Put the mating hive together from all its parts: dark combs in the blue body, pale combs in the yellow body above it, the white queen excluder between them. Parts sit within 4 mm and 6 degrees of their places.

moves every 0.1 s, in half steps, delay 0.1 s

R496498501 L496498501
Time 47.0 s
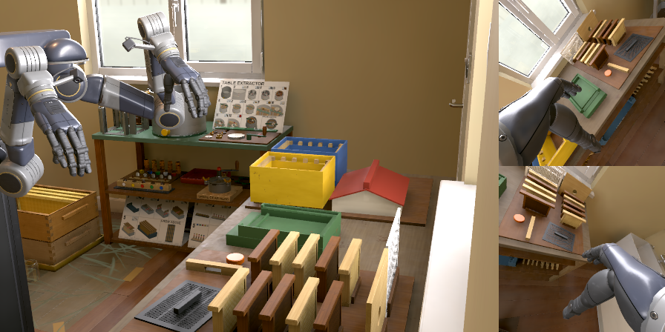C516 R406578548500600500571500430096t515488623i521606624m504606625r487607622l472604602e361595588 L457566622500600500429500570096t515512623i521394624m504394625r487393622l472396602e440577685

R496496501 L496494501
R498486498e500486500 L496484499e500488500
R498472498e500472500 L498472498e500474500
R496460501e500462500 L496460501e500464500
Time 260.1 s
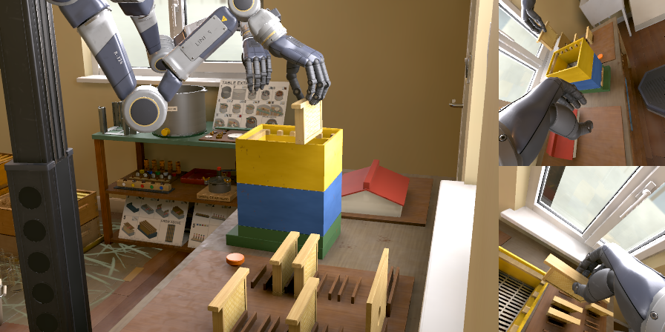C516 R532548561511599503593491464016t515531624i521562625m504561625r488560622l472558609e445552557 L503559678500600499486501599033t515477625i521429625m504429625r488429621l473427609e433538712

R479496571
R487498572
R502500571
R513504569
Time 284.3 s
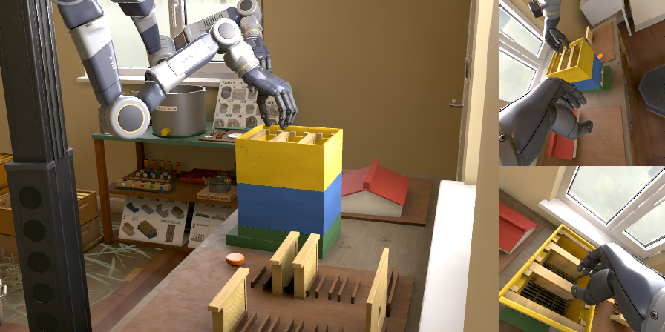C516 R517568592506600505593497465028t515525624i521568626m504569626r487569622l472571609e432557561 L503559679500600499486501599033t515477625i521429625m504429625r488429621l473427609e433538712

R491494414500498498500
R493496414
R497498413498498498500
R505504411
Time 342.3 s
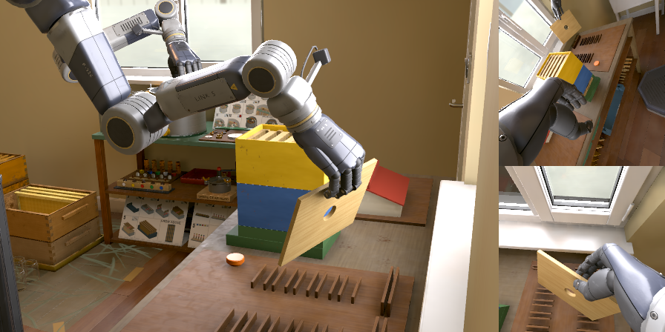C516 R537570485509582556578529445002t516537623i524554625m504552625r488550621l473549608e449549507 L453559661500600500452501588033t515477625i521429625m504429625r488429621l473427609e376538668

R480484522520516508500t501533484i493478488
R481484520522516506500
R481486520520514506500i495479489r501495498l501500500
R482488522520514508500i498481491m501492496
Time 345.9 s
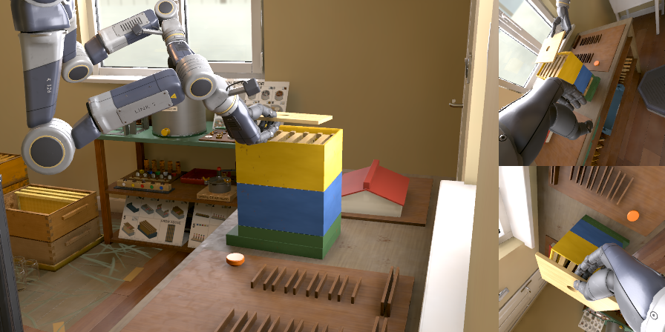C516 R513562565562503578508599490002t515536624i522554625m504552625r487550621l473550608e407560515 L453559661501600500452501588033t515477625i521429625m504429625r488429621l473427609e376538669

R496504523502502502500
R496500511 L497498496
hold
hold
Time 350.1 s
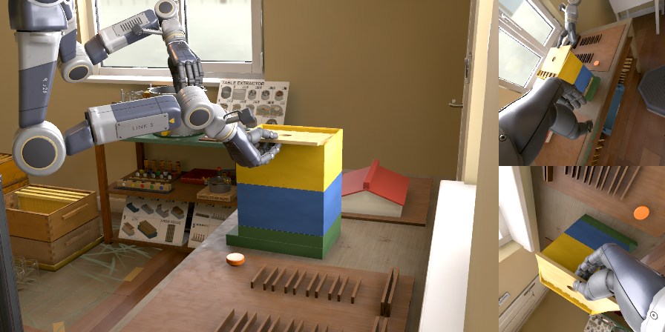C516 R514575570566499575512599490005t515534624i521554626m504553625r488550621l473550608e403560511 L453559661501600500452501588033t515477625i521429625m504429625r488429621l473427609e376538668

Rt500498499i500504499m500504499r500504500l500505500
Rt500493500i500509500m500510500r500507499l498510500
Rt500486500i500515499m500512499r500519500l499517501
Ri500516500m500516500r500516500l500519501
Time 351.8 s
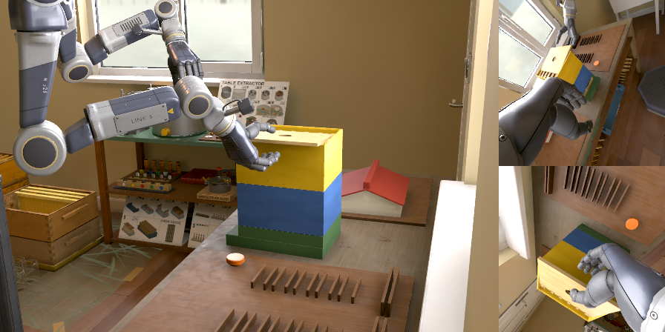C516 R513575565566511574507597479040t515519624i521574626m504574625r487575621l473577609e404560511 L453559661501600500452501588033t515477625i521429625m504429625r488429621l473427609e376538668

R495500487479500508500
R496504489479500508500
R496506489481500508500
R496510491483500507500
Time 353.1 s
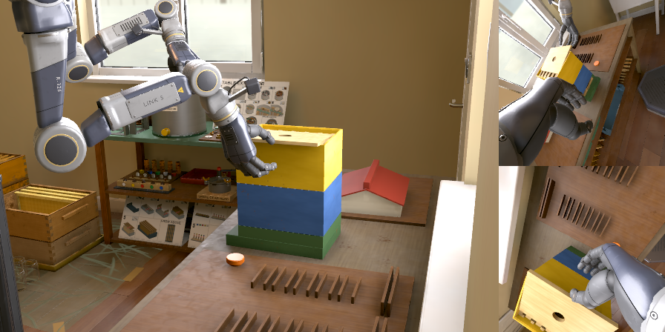C516 R511579560563541567496587451040t515519624i521574626m504574625r487575621l473577609e411560517 L453559661501600500452501588033t515477625i521429625m504429625r488429621l473427609e376538668

R505500507
R506500509
R504500511
R503500514
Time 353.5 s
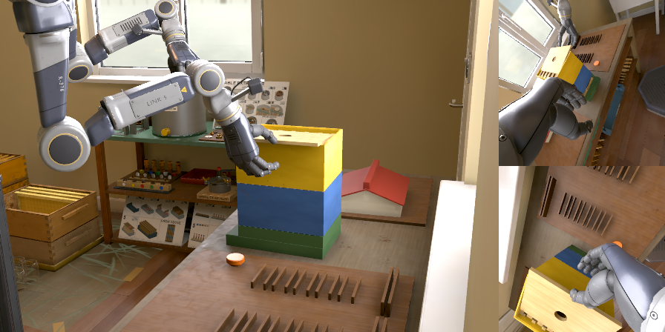C516 R513579562563541567496587451040t515519624i521574626m504574625r487575621l473577609e413560519 L453559661501600500452501588033t515477625i521429625m504429625r488429621l473427609e376538668

R503500516
R505500515
R505500513
R504500511
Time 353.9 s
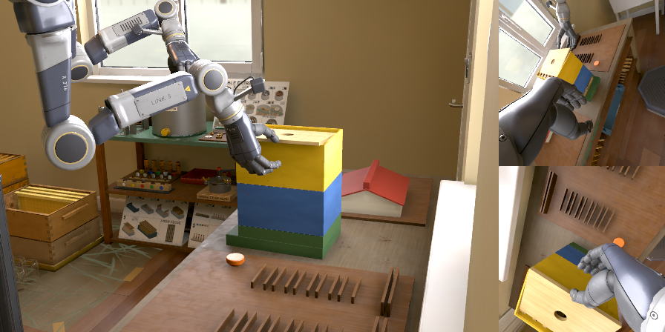C516 R514579566563541567496587451040t515519624i521574626m504574625r487575621l473577609e415560521 L453559661501600500452501588033t515477625i521429625m504429625r488429621l473427609e376538668

R504500511
R504500511
R504500509
R504500509
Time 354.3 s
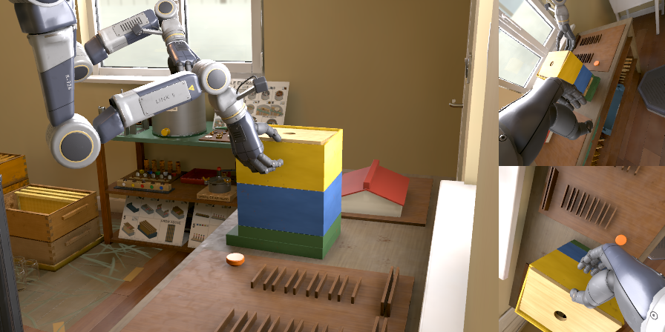C516 R516580570563541567496587451040t515519624i521574626m504574625r487575621l473577609e416560522 L453559661501600500452501588033t515477625i521429625m504429625r488429621l473427609e376538668

R501500506
R498500502
R498500500
hold
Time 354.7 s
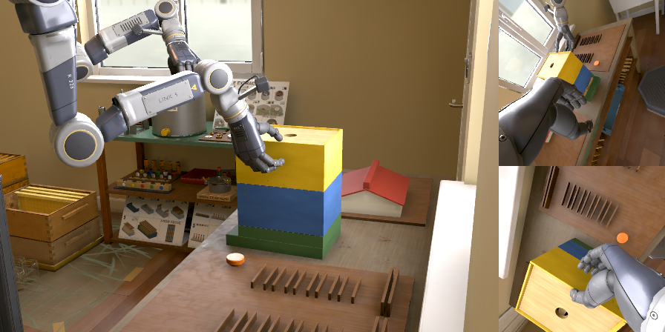C516 R516580571563541567496587451040t515519624i521574626m504574625r487575621l473577609e417560523 L453559661501600500452501588033t515477625i521429625m504429625r488429621l473427609e376538668

hold
R490494482496496499500
R483490467493490497500
R482490461489484494500
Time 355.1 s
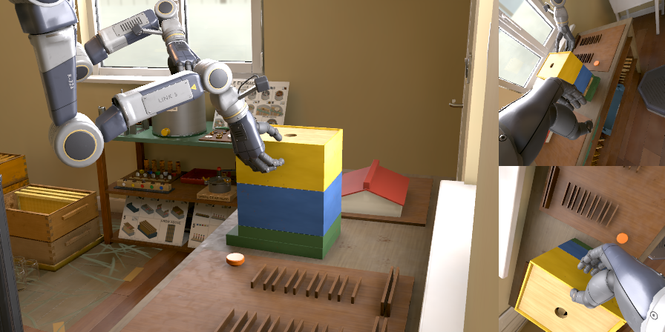C516 R515579569561542567497586449040t515519624i521574626m504574625r487575621l473577609e416560521 L453559661501600499452501588033t515477625i521429625m504429625r488429621l473427609e376538668

R482492461486478492500
R482496469484474493500
R485502474484474493500
R486504480484474493500
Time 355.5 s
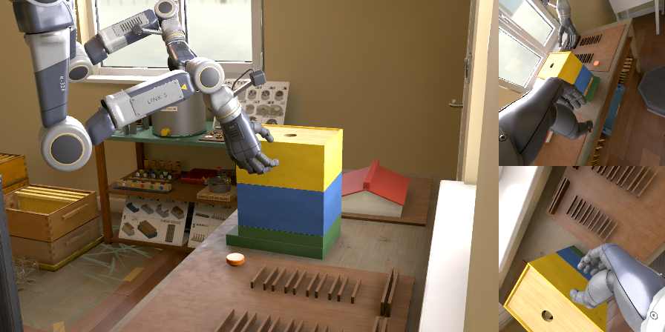C516 R511578563553546572509581442040t515519624i521574626m504574625r487575621l473577609e413560518 L453559661501600500452501588033t515477625i521429625m504429625r488429621l473427609e376538668

R486506480484474493500
R486508482482474491500
R486512482482474491500
R487512486484474493500
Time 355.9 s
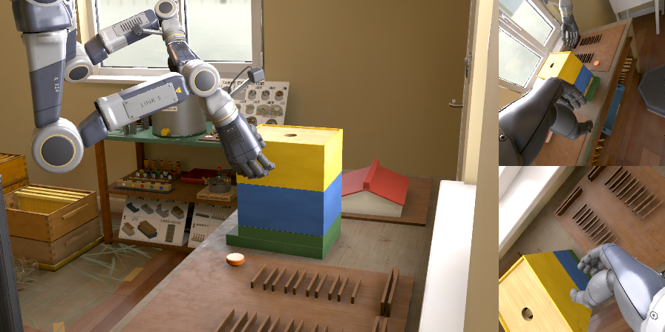C516 R508580559539554575528570435040t515519624i521574626m504574625r487575621l473577609e409560515 L453559661501600500452501588033t515477625i521429625m504429625r488429621l473427609e376538668

R488512488484474493500
R490514490484474491500
R490516492484474491500
R488518492484476493500
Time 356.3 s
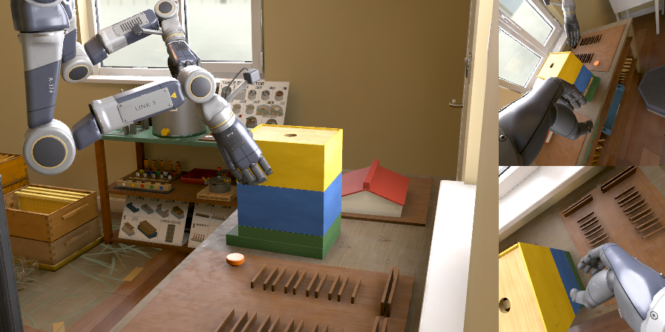C516 R505583557529560575544561434040t515519624i521574626m504574625r487575621l473577609e407560514 L453559661501600500452501588033t515477625i521429625m504429625r488429621l473427609e376538668

R486518492482476493500
R489518494482474493500
R489518496484474493500
R489518496484474493500
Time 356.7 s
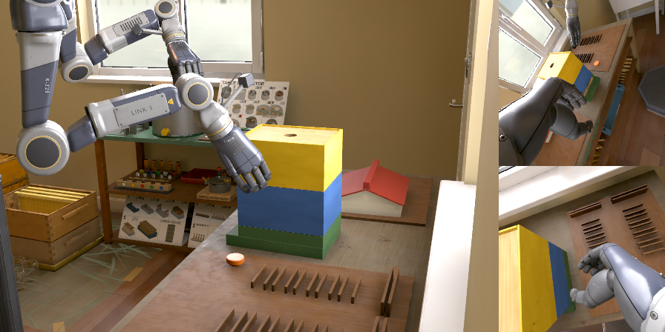C516 R503588556518568571559550437040t515519624i521574626m504574625r487575621l473577609e405560512 L453559661501600500452501588033t515477625i521429625m504429625r488429621l473427609e376538668

R489518498484474491500
R491518498484474491500
R491518498482474493500
R490518500482474493500
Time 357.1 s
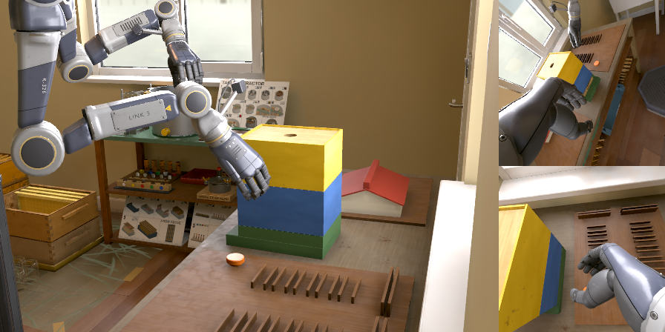C516 R501592555509576565574538445040t515519624i521574626m504574625r487575621l473577609e403560511 L453559661501600500452501588033t515477625i521429625m504429625r488429621l473427609e376538668

R490518502484474493500
R490518502484474493500
R490516502484474491500
R488518502484474491500
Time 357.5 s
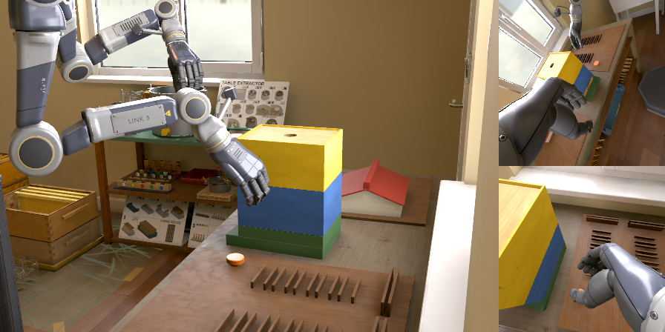C516 R499597555501584555586528457040t515519624i521574626m504574625r487575621l473577609e402560510 L453559661501600500452501588033t515477625i521429625m504429625r488429621l473427609e376538668

R487518505484474493500
R486518503484474493500
R486518503484474493500
R486520503482474493500
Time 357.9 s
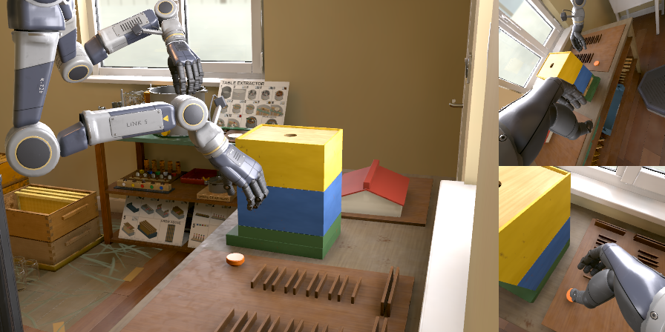C516 R496602556495591542595517475040t515519624i521574626m504574625r487575621l473577609e401560508 L453559661501600500452501588033t515477625i521429625m504429625r488429621l473427609e376538668

R487520505484474491500
R487522505484474491500
R486524503484476493500
R488526502484476493500
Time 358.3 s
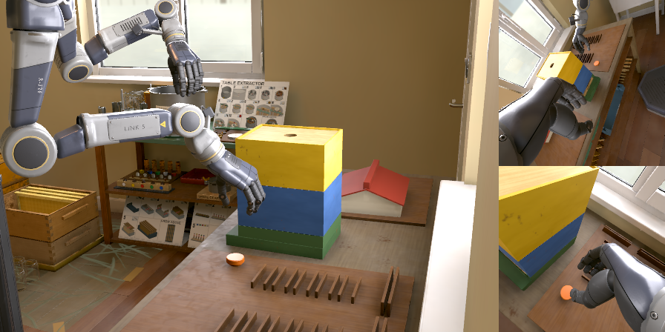C516 R493606557494595530599509490040t515519624i521574626m504574625r487575621l473577609e400560507 L453559661501600500452501588033t515477625i521429625m504429625r488429621l473427609e376538668

R491528504484474491500
R491530504484474491500
R491534504484474493500
R493538503482474493500
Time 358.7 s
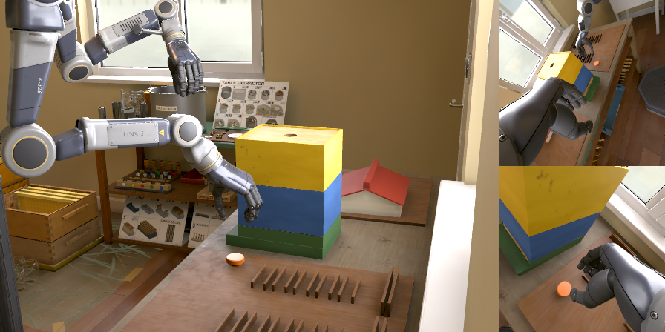C516 R491614558495599515599503512040t515519624i521574626m504574625r487575621l473577609e400559506 L453559661501600500452501588033t515477625i521429625m504429625r488429621l473427609e376538668

R494542503484474493500
R496548501486478492500
R496552499489484494500
R496542499493488495500
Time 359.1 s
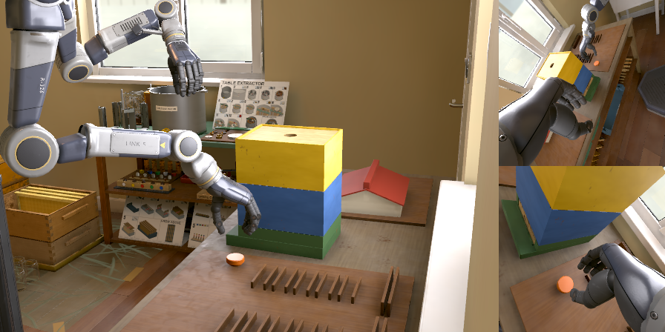C516 R490623558498600504596501528040t515519624i521574626m504574625r487575621l473577609e401560507 L453559661501600500452501588033t515477625i521429625m504429625r488429621l473427609e376538668

R498528498495492497500
R497514496498496498500
hold
hold
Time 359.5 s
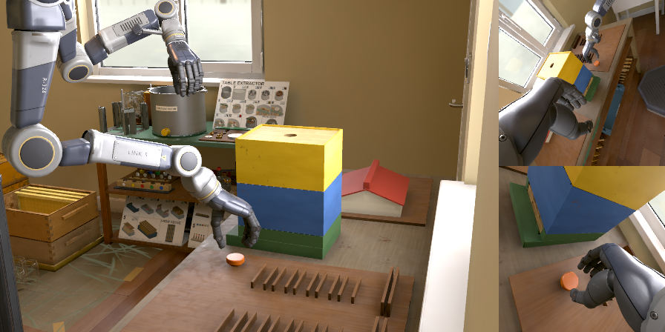C516 R490629558500600500594500534040t515519624i521574626m504574625r487575621l473577609e401560507 L453559661501600500452501588033t515477625i521429625m504429625r488429621l473427609e376538668

R500498498
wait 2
Ri500502500m500501500
Rt500493502i501510502m500506501r500494498l500499500
Rt500482502i502517502m501516502r501478487l503484496
Rt500474500i503525499m502525501r502467467l506466481
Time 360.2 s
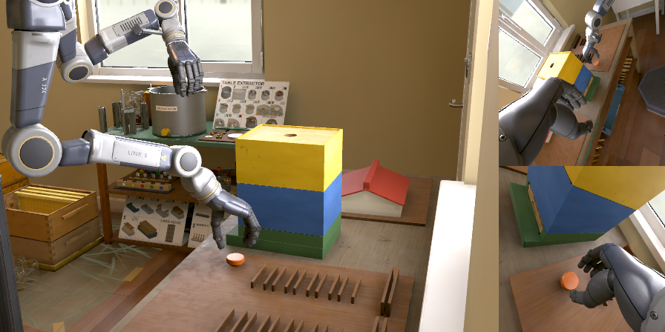C516 R490629558500600500594500534049t515515625i521580627m504577626r488571620l473576609e401560507 L453559661501600500452501588033t515477625i521429625m504429625r488429621l473427609e376538668

Rt500476497i502522497m502525499r502472453l506464460
Rm502517498r502488460l503479457
Rr501498478l500496472
Rm500503499l500500490
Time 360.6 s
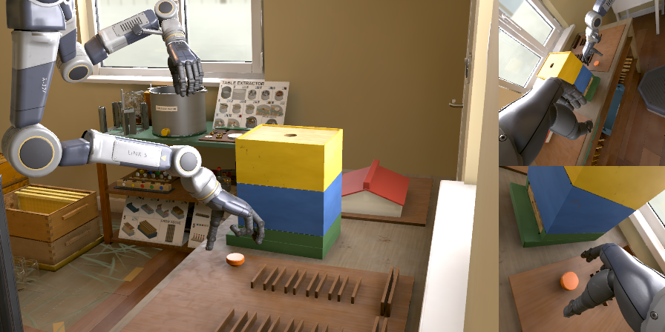C516 R490629558500600500594500534096t515489623i524604625m506605626r490540571l479538567e401560507 L453559661501600500452501588033t515477625i521429625m504429625r488429621l473427609e376538668

Rr500500498l501500498
Rr500500499l501500497
Rl501500498
hold
Rl500500499
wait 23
R500504498t500506501i500498500m500497500
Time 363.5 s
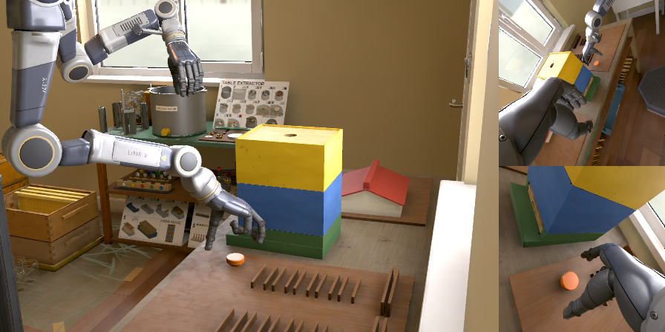C516 R490629558500600500594500534096t515488623i524604625m506606625r490540567l479539560e401560507 L453559661501600500452501588033t515477625i521429625m504429625r488429621l473427609e376538668

R502510498t500516501i500490500m500488500
R502514498t500516501i500489500m500487500
R502518498t500513500m500487500
R500522498i500491499m500488500
